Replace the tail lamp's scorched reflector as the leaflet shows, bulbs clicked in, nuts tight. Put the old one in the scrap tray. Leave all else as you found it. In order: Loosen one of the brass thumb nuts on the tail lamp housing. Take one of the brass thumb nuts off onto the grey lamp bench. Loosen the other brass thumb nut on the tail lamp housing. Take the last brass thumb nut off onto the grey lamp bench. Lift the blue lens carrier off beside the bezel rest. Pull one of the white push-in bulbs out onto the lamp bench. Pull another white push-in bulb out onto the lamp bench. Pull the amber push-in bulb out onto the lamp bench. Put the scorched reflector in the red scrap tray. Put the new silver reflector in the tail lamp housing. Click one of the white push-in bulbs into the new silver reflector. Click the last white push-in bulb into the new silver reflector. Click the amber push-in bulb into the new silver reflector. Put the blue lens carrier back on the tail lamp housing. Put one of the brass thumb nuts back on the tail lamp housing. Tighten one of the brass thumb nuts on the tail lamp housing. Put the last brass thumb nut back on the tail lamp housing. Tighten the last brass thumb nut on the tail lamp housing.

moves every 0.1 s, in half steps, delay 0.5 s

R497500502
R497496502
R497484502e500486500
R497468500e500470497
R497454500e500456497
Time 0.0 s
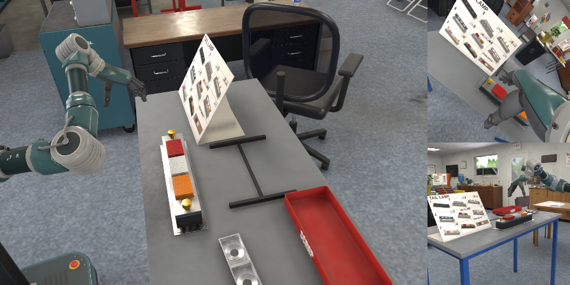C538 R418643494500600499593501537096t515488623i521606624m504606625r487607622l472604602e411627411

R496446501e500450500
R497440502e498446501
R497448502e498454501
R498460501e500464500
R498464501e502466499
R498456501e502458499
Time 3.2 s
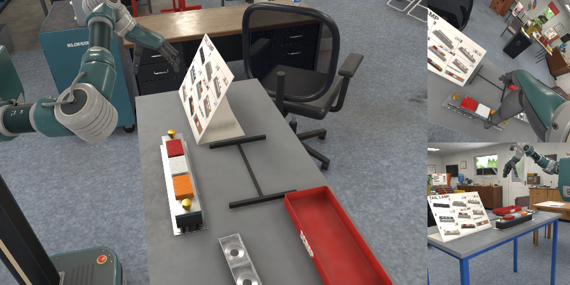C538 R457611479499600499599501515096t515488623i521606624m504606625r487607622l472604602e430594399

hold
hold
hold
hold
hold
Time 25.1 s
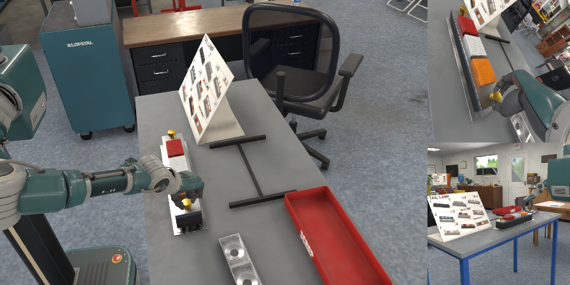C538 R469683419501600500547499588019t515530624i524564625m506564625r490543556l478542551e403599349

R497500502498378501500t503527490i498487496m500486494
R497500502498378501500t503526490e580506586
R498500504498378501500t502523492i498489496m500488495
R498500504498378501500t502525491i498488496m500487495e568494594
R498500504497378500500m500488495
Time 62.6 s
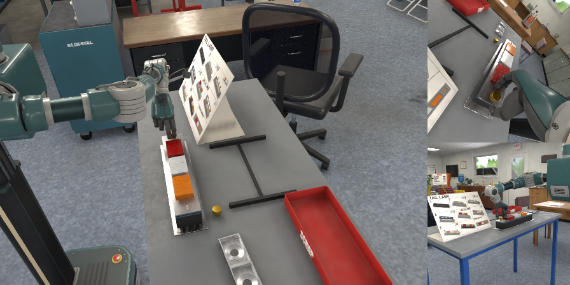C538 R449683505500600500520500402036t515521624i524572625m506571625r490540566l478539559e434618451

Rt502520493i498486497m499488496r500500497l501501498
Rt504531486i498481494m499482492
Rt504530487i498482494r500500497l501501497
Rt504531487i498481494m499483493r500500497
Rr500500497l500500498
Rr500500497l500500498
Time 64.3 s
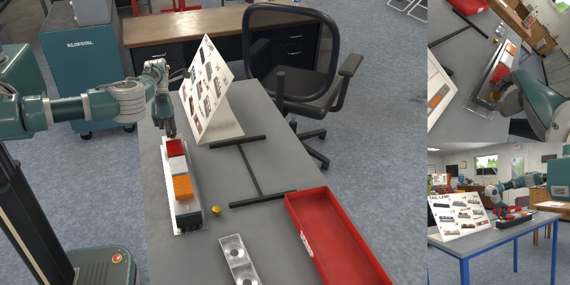C538 R449683504500600499533499406019t515530624i525565626m505563625r490541557l478541551e434619449

R498500501500378500500t504528489i498483494m500487494
R498500501500378500500t504529488
R498500501500380500500t503524491i498486495m501489495
R498500501500382500500t503520493i497488496m501491497e496466407
R497500502500390500500t503523492i497486496m501490496
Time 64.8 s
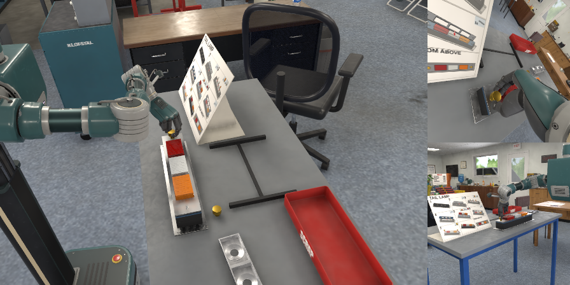C538 R449683504500600500595500470019t514530624i524565625m505563625r490543556l478542551e439620429

R496502501498398501500t503526490i497484495m500489495
R496502501500412503500t503527489i497483494m500488494
R496502501501426502500t503526490m500487495
R496502501501438502500
R496502501498442501500t503527490
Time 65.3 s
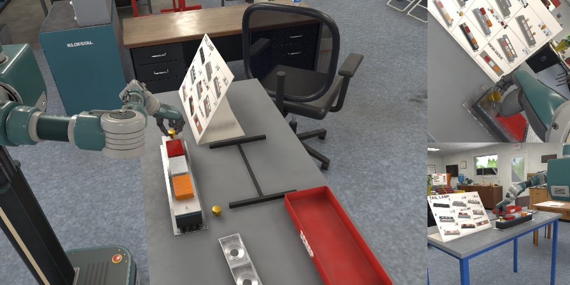C538 R450683504500600499575500567019t515530624i524565625m506563625r490543556l478542551e440612406

R496502501498438501500
R496502501498434501500t503526490e498580501
R494502499498430501500t503524491i497484495m500489495e493608505
R494502499498422501500t503522492i497485495e493600529
R496502498498406501500
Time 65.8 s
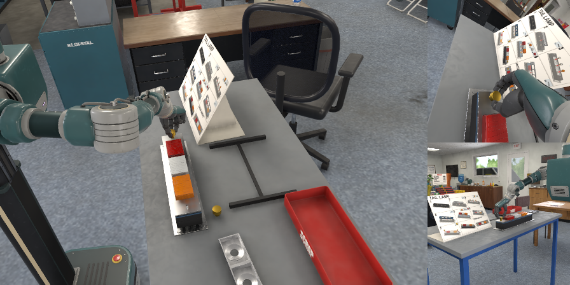C538 R450683504500600500512500599019t515530624i524565625m506563625r490543556l478542551e440605404

R496502498498392501500i497485495m500489496
R496502498498382501500
R496502498497378500500t504523492m500488495e500496632
R497502500497376500500
R497502500496378498500t504524491i498484495
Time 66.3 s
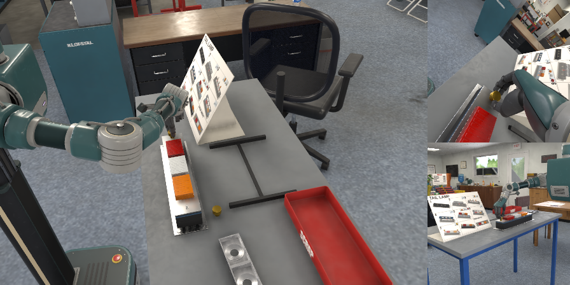C538 R450683504501600501458500591019t514530624i524565626m506563625r490543556l478542551e439624408

R496502498496378498500e475478620
R498502497496378498500
R499500498496378498500t503526490m499489495
R499500498496388498500t503525491e479478561
R499500498497428500500
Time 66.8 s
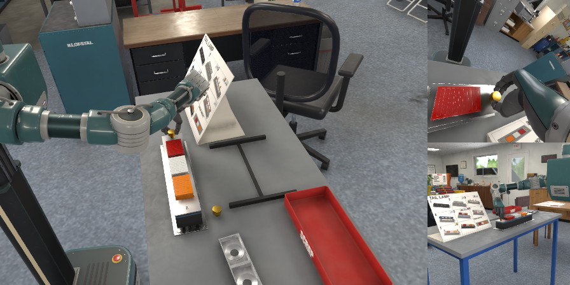C538 R450683505500600502401499512019t515529624i524565625m507563625r490543556l478542551e437624437

hold
R502502499499496498500
hold
Rt503523492i497486495m500490496
R500500497t501511497i498493498m500495498
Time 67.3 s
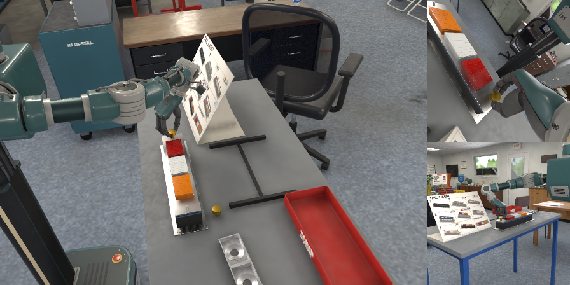C538 R450683505499600501436500423019t515529624i524564625m506563625r490543556l478542551e432618455

Rt500499500i501500500m500499500
R502498499500530497500i500501500m500501500
R502500499500574497500t500499500i500502500m500502500
R500500497500608500500t501498500i500502500m500502500e515520452
R500500497500620500500t501497500i500503500m500502500
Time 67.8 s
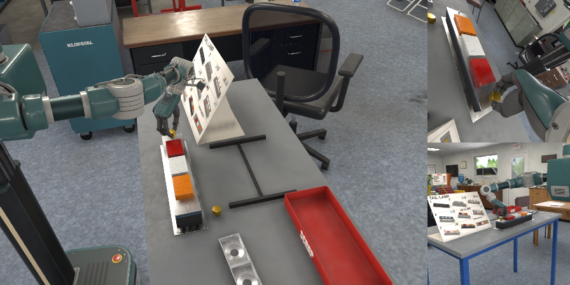C538 R450683505499600500440500420019t515529624i524564626m506563625r490543556l478542551e432618455

R499498498500622500500t501492500i500507499m500508499r500499502l500499503
R498500497502624499500t500494500m500508499r500498506e527518381
R498498497502624499500i499504500m500506500r500499504l501498506
R498496497502624499500m500501500r500499503
R496498498503622500500r501498503l500500503e502508374
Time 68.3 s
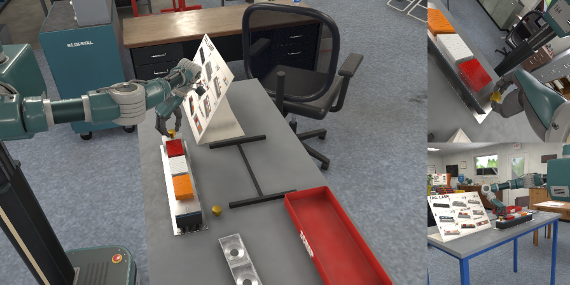C538 R450683504500600500405500470026t515526624i525567626m506567626r490543556l478542551e435622447

R496498501503620500500m500499500r501498504l500500502
R496498501502610499500r500499503e496470407
R495496503502594499500r500501503l501499502e498452435
R495498503502582499500r500501501
R495498503502576499500r500501501
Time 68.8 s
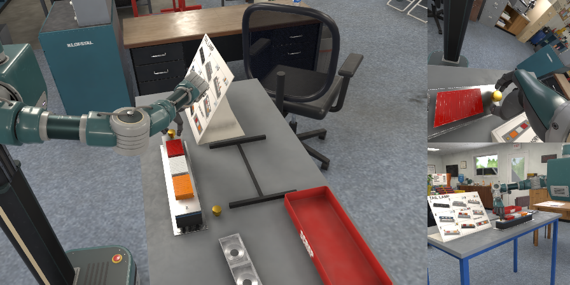C538 R450683504500600499426501567039t515520624i524573626m506574625r490540562l478539557e439625417

R496498501502574499500e498480480
R497498502502572499500e496510488
R497500502503574500500
R498500504502580499500
R496498505502590499500
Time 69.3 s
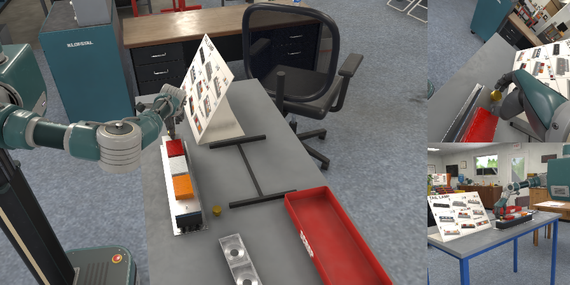C538 R450683503500600499491501600039t515520624i524573626m506573625r490540565l479539560e439615402

R496498505502600499500e502540545
R498498504500612500500
R498500504499620498500e502538594
R496500505499622498500
R496500505499622498500e491536612
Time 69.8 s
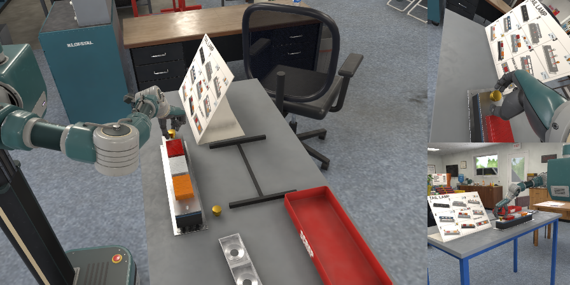C538 R449683503499600500560500580039t515520624i524573626m506573625r490540566l479539560e438620402

R497502502498622501500e489512613
R497500502497622502500e487496610
R497500502496622501500e488466604
R497500502497622502500e489442596
R498498501497622500500e488432584
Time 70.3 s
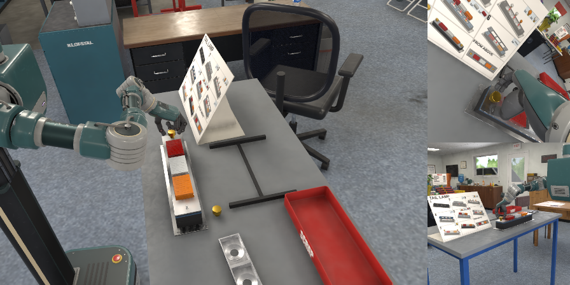C538 R450683504500600501600500504039t515520624i524573626m506573625r490540566l479539560e438630423

R498496501500602500500e488452562
R497498500500558500500
hold
hold
R497498500t500504501i500494500m500496501
